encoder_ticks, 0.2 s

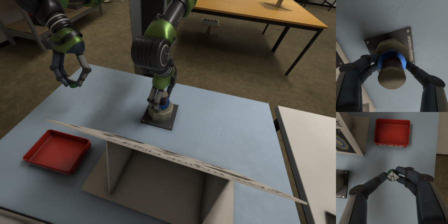R joints 26 -8 109 44 -88 72, 481 -319 971, 40 -10 -91, -24 -97 0, 17, tips 0 -17 145, 12 16 146, -12 16 146. L joints -32 38 35 -8 -112 -13, 522 -33 892, 0 -1 -100, -72 69 0, 53, tips 0 36 145, 12 -35 147, -12 -34 146. Torso joints 783. Base. Camera 937 -124 1316, -64 18 -75, 18 98 9
2347,1954,3289,2551,1048,2870,17,0,-17,145,12,16,146,-12,16,146,1689,2481,2444,1953,775,1901,53,0,36,145,12,-35,147,-12,-34,146,783,0,0,2048

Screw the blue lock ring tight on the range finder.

2330,2053,3216,2547,1050,2897,2,0,-7,141,12,7,143,-12,7,143,1694,2484,2439,1980,772,1940,58,0,39,145,12,-38,147,-12,-37,146,782,0,0,2048
